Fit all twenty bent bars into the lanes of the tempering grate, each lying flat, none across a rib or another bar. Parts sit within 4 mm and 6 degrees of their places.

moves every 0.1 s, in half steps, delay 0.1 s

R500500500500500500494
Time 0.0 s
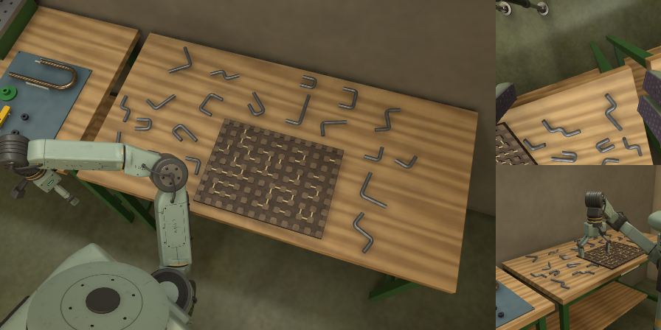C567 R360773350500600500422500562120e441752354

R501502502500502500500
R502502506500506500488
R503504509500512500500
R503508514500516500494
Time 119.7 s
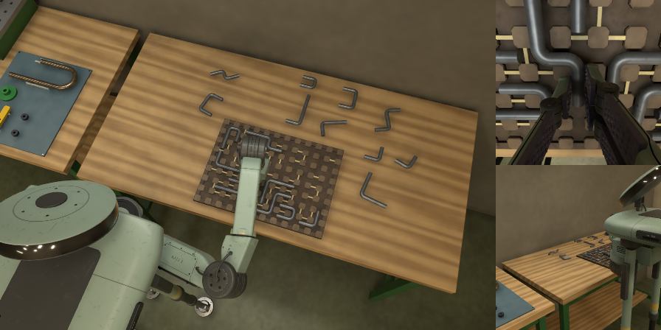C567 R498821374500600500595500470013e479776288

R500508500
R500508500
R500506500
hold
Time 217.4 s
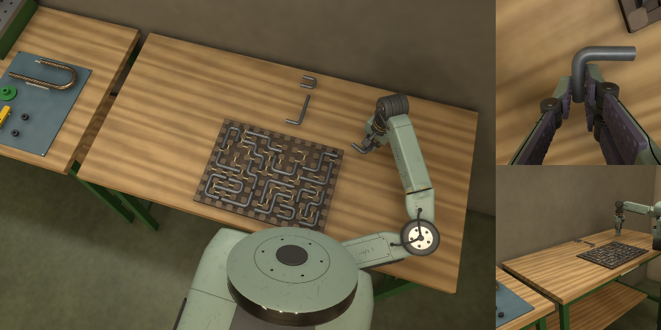C567 R594813402500600500431500572013e607773315

R463498498500538500500
R463498498500536500500
R465500497500538500500
R466502494500538500500
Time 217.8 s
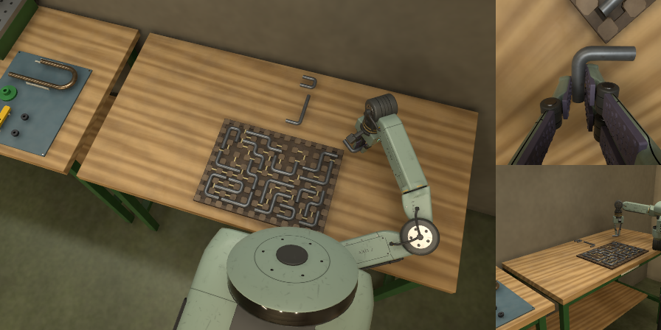C567 R587813402501600500454500589013e606770315

R465502495501538502500
R465500495501540502500
R465498497501538502500
R465498497498538501500
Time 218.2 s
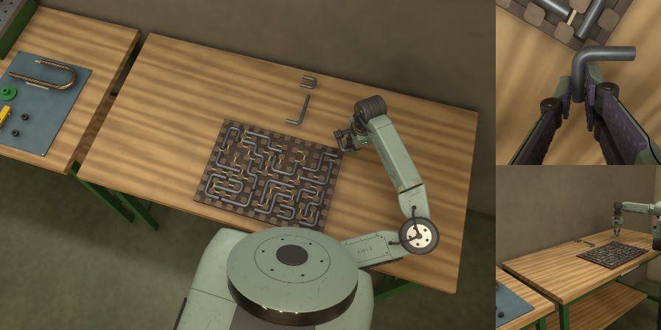C567 R578814400500600500486500599013e605766315

R465500497498538501500e499506511
R465500497500538500500
R465500495501538502500
R465496495501538502500e496492506
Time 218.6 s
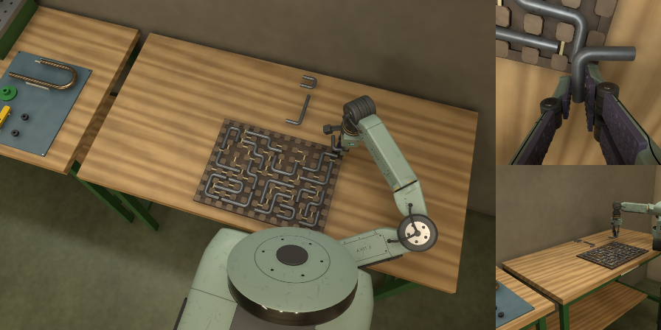C567 R571814400500600500511500599013e604766317

R465498495500538500500e504512513
R465500495500538500500
R466500494500538500500e496494508
R466498494500538500500e501508515
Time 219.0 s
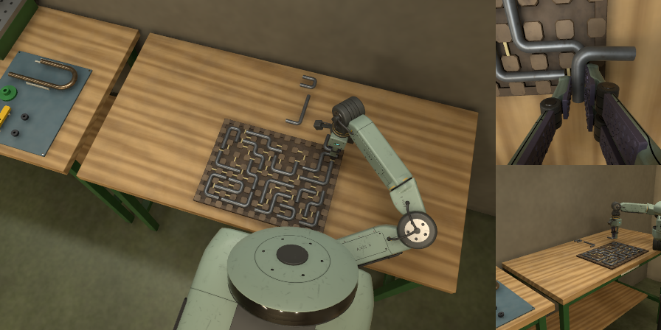C567 R564814399500600500539500592013e604765318

R465498497501538502500e501512516
R463500498501538502500
R465500495500538500500
R465500495500538500500e495502516
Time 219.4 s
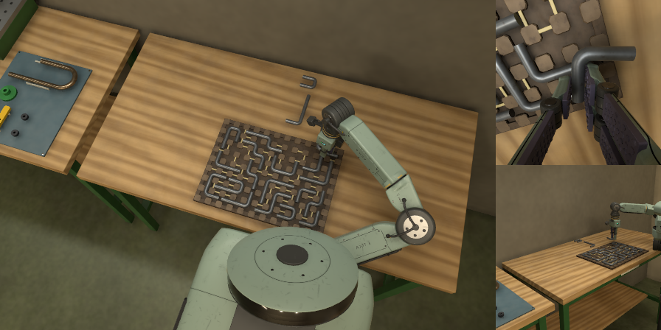C567 R555813398500600500566500575013e602764322

R465500497500538500500e499512522
R467500496500538500500
R464498493500538500500e494496515
R464498493501538502500e499510522
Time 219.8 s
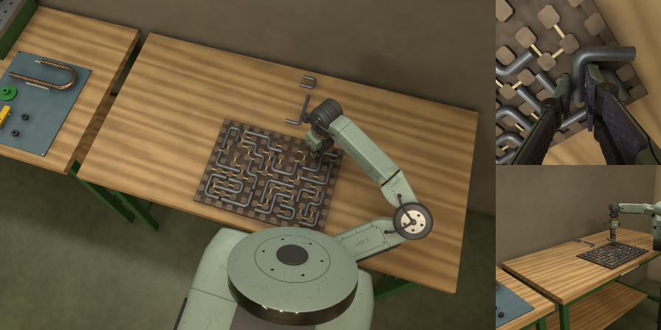C567 R547813397501600500585500553013e601764325

R463500498501538502500e495504523
R463500498500540500500e494506527
R463500496500538500500e494506525
R463500498500538500500
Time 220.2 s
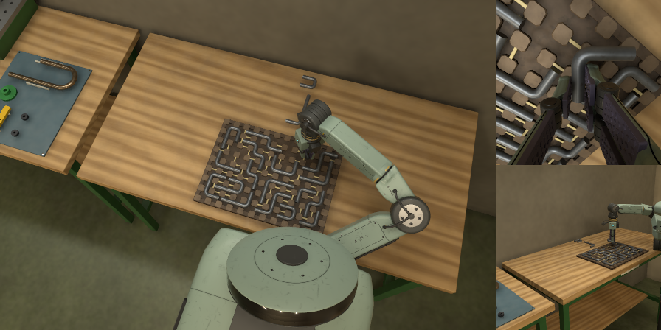C567 R539814396500600500597500526013e600766331

R463498498500538500500e488494521
R465498495500538500500e493508523
R466500494501538502500
R467500496501536502500e492498520
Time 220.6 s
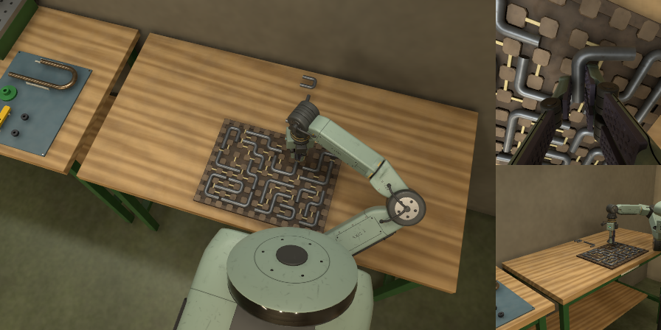C567 R533814395500600500600500501013e599765334

R467502496500534500500e493510528
R473508496500530500500
R478512497500524500500
R484516497500516500500
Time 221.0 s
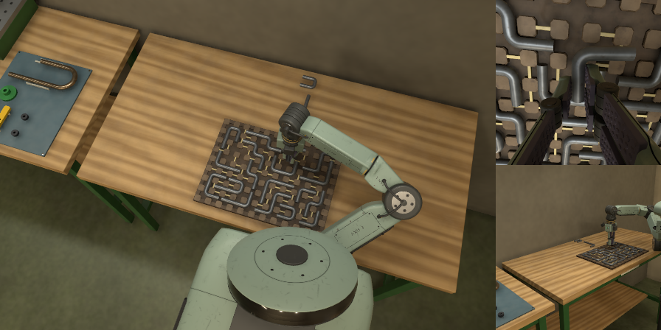C567 R526815394500600500597500476013e597765339

R491518499500510500500
R496512499500506500500
hold
R500500500
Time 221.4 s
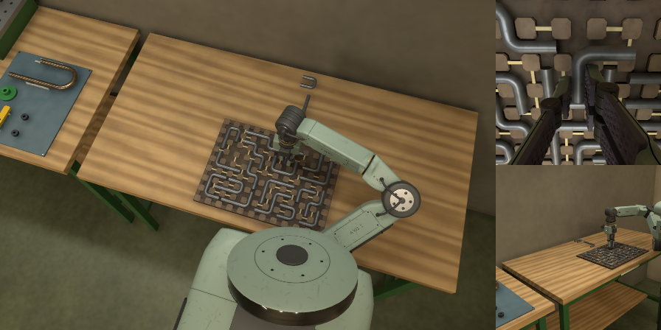C567 R524818394500600500595500470013e596764339

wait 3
R500500500
R498506501
R498510501
R501510502
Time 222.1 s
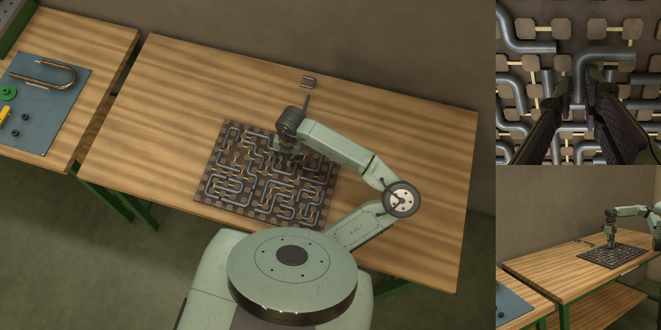C567 R524819394500600500595500470013e596765340

R503508501
R500508500
R500508500
R500510500e503510503
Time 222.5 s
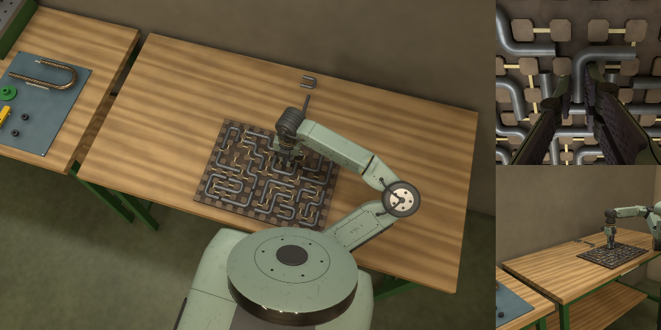C567 R524821394500600500595500470013e596766340

R500510500
R500508500
R502506499
R502506499
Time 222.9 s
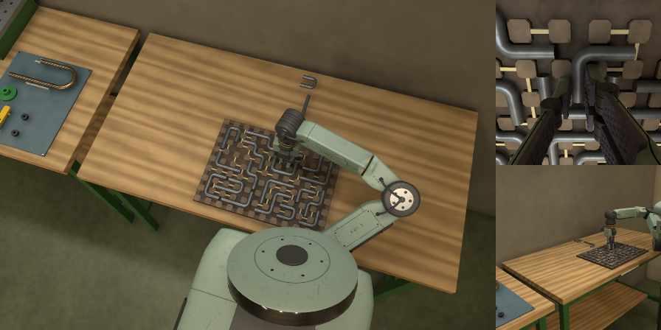C567 R524823394500600500595500470013e597767340

hold
hold
hold
R500500500500500500514
R500500500500500500508
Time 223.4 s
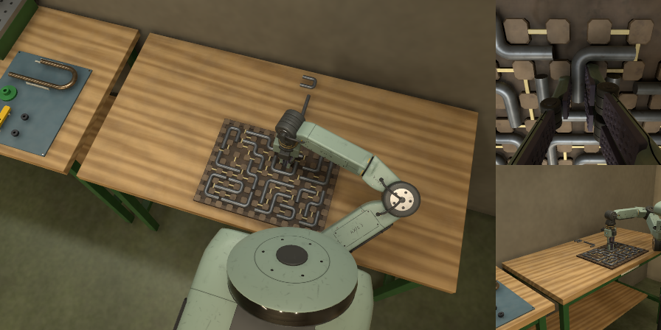C567 R525824394500600500595500470013e597768340

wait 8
R500502500
hold
hold
R500496500
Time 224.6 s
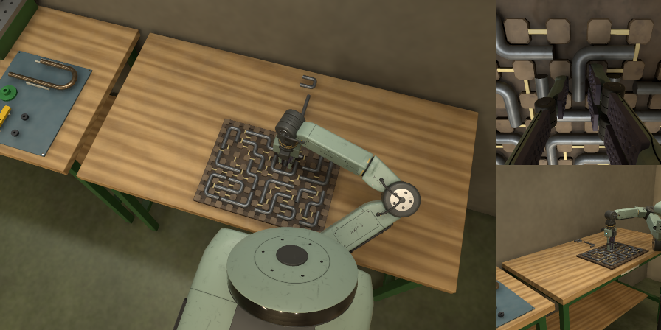C567 R525824394500600500595500470021e597768340

R500490500
R500478500
R500468500500500500505
R502468506
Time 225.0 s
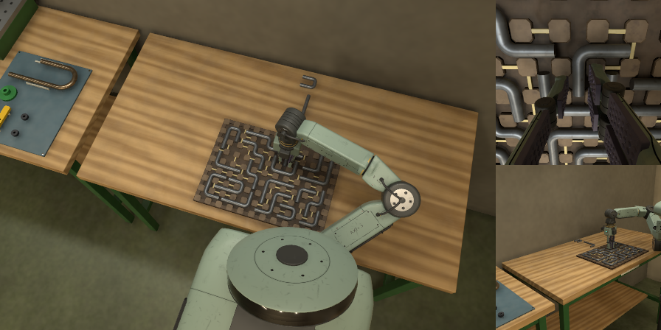C567 R525820394500600500595500470021e596766340

R508474516500500500504
R512482530
R515486544500502500506
R518490559
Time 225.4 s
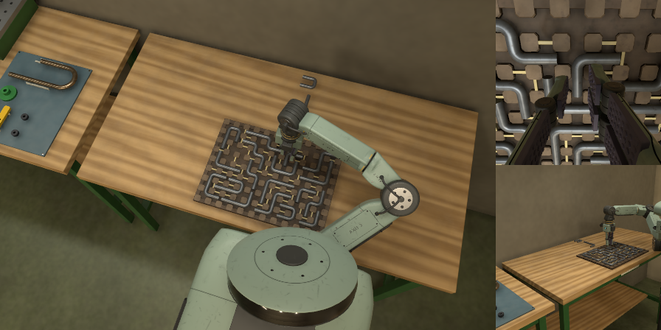C567 R526815399500600500595500470021e595765341

R522492571500500500507
R527494580
R527498581
R527500581502502499500
